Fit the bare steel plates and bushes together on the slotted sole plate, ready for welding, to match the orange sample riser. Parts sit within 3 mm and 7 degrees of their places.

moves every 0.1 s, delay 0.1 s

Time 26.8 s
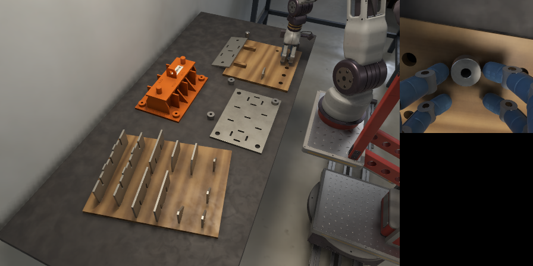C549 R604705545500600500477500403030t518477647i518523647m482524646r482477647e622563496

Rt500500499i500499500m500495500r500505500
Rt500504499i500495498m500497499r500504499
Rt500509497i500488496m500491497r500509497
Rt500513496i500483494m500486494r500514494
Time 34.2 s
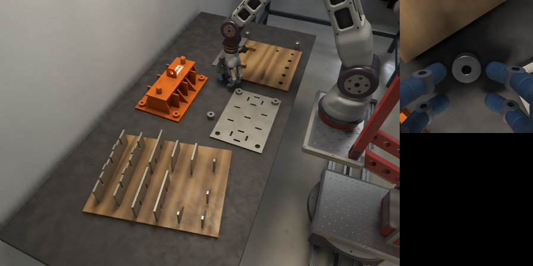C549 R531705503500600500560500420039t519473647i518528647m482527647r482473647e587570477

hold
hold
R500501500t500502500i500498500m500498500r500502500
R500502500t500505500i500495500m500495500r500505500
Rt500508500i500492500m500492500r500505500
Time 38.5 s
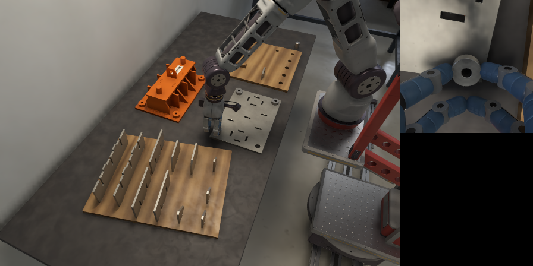C549 R512702430500600500477500403024t518481646i518520646m482506642r482493642e578572442

R501506502
R501506501i499482494m500497499
R501506500i499482494
R500506500i499482494
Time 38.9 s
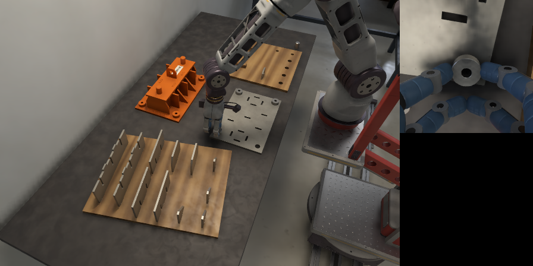C549 R513704431500600500477500403024t518481646i518520646m482506642r482493642e577573442

R500504500i499482493
Ri499482493
Ri499482494
Ri498482494
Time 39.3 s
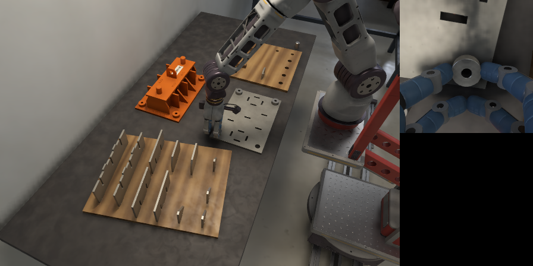C549 R513705431500600500477500403024t518481646i518520646m482506642r482493642e576573442

Ri498482494
Rt500506498i499491497m500498499r500501499
R500500501t500499500i500499500m500499500r500501500
R500499501i500501500m500501500r500499500
Rt500499500
R500499500t500499500i500500499m500502500r500499500
R500499500t500499500r500498500
R500498500t500495500i500504500m500506501r500494501
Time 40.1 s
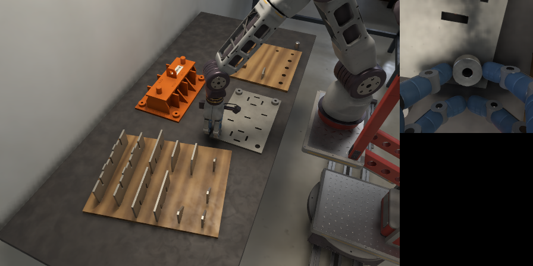C549 R513705431500600500477500403028t518479646i518523647m482508642r482492642e577573442

R500497500t500493500i500507500m500514503r500486503
R499492501t500495500m500515503r500485503
R499484502i500503500m500513503r500488503
R498476507500499500500i500499500r500493502
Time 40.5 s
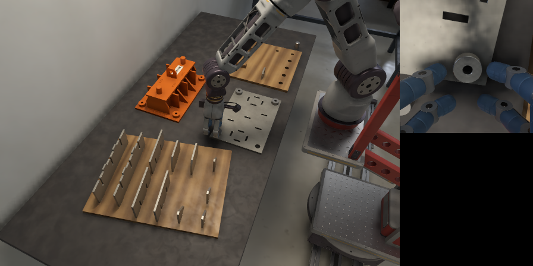C549 R513703431499600500477500403040t518473647i518529646m482521645r482479645e577573442

R496472515500497500500m500504501r500496501
R493476528500494499500
R489486540500491499500
R488498543500490500500m500501500r500499500
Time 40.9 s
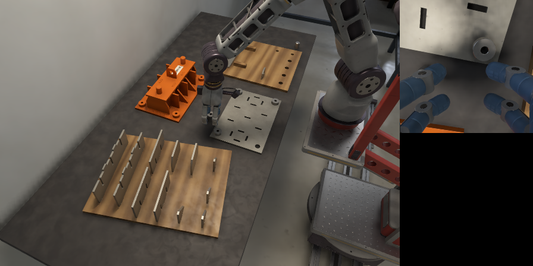C549 R511693439500600500483500402039t518473646i518528646m482526646r482474646e582569446

R489508538500491500500
R492515526500494500500
R495519513
R499515503501499500500
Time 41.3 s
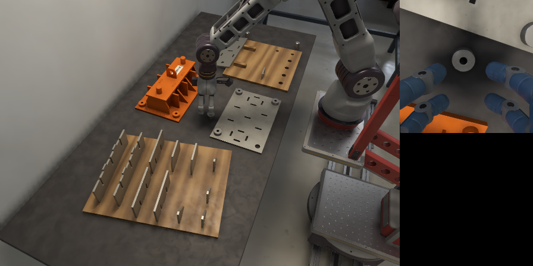C549 R507697452500600499493499400039t518473646i518527646m482527646r482473646e579571452

hold
R500502499
hold
hold
hold
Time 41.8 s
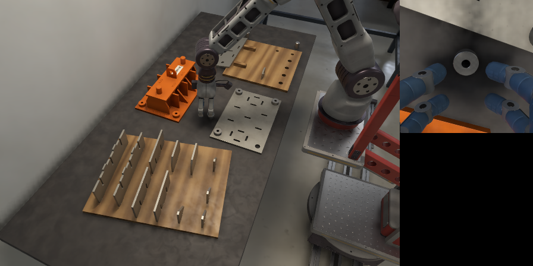C549 R507699452500600500494500400039t518473646i518527646m482527646r482473646e576573453

R500507501
R501514501
R501517501
R501513500
R500508500
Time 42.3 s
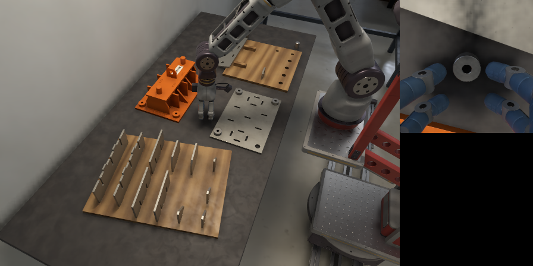C549 R507704453500600500494500400039t518473646i518527646m482527646r482473646e574575453

hold
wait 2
R499500500t500503500i500497500m500497500r500503500
R498501499t500507500i500493500m500494500r500506500
Rt500510500i500490500m500491500r500509500
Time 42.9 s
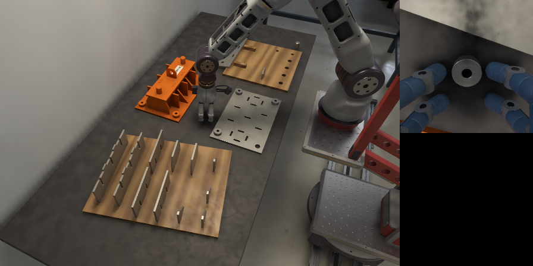C549 R507706453500600500494500400038t518473646i518527646m482527646r482473646e573575453

Rt500505500i500495500m500496500r500504500
Rt501500500i500500501m500496500r500504500
Rt500503499i500495499
Rt500508497i500489496m500491497r500509497
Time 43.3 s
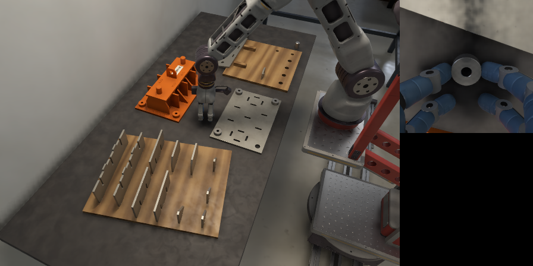C549 R506706452500600500494500400027t518479647i518522647m482520646r482480646e572576453

Rt500512496i500483494m500486495r500514495
Rt500513496i500482494m500487495r500513495
Rt500513496i500482494m500491497r500509497
Rm500496499
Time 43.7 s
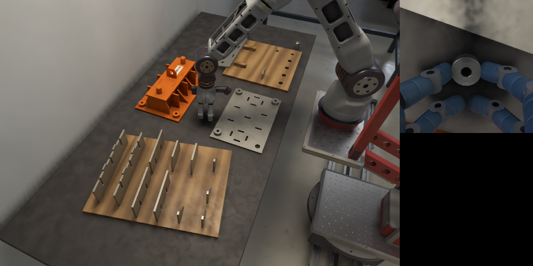C549 R506706452500600500494500400024t519481646i518520647m482508642r482492642e572576453

Ri500481493r500503499
Ri500482494m500498499r500502499
hold
R500499500t500511497i500484495m500499500r500501500
R500497499t500510497i500485495m500501500r500501500
R501491499r500499500
R503486498500499500500t500509497i500487496m500502501r500498501
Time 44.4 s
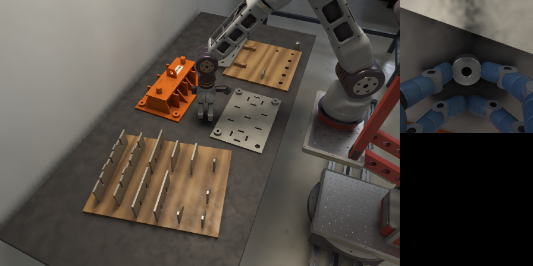C549 R506706452500600500494500400024t519481647i518520647m482507643r482493643e573576452

R511484491500496500500t500508497i500488496m500503501r500497501
R520486481500492500500t500507497i500489496r500497501
R529487471500489500500
R535490466500488500500t500508497i501488496r500499500
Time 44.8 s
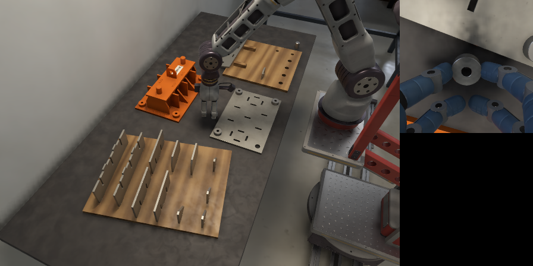C549 R510700449500600500499500400024t519481647i518521647m482510643r482491643e578571451

R539493464500487500500t500511496i501485494m500496498r500504498
R539496463499486500500t500513495i501482493m500494497r500506497
R538498462499486499500i501482493m500494497
R537499461500486499500i501482494m500496499r500504499
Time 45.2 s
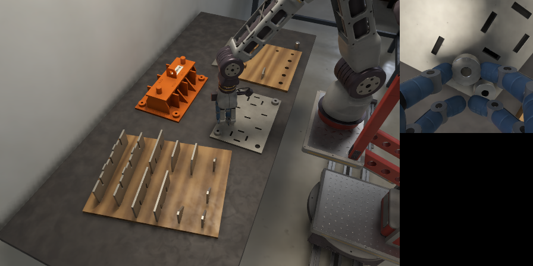C549 R525697435499600500517500401023t519481647i518520646m482508642r482493642e589565445

R537500462500486499500
R537502464500486500500
R534506469499488500500
R529509474499490499500
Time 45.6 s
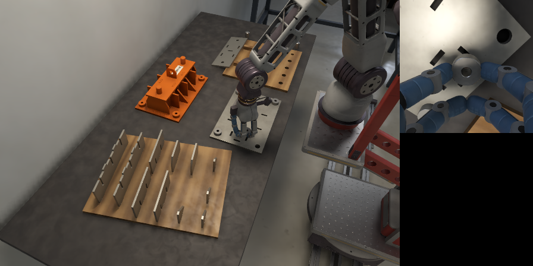C549 R540697420500600500536500407023t519481647i518520647m482507642r482494642e597562439

R518511483499494499500t500512496i501483494m500498499r500502499
R510512491500497500500
R503509498t500511496i501484494m500499499r500501499
hold
